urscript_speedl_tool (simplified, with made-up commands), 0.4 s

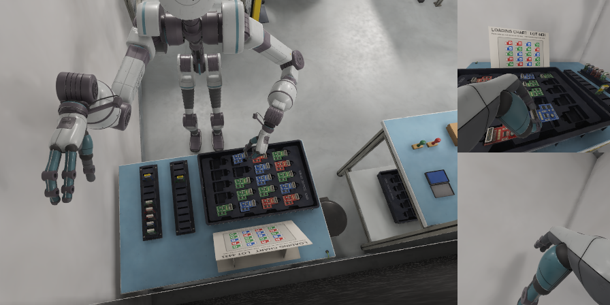R -345 678 209, 4 59 -81, 2 -81 -59, 119, tips 21 -14 152, 30 130 154, 6 130 154. L 126 1481 636, -59 80 -11, -17 1 99, 13, tips 22 -35 153, 23 -81 155, 9 -56 78. Base. Camera 1582, 2 92 40, 100 -2 0

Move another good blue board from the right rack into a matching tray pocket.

right: speedl(in_tool([0.000, 0.000, 0.000, 0.00, 0.00, 0.00]), a=5)
right: rq_move(0)
right: set_thumb([0.000, 0.000, 0.000])
right: set_index([0.000, 0.000, 0.000])
right: set_middle([0.000, 0.000, 0.000])
left: speedl(in_tool([-0.013, 0.001, 0.023, -0.04, 0.02, 0.02]), a=5)
left: rq_move(255)
left: set_thumb([0.000, 0.000, 0.000])
left: set_index([0.000, 0.000, 0.000])
left: set_middle([0.000, 0.000, 0.000])
set_base([0.000, 0.000, 0.000])
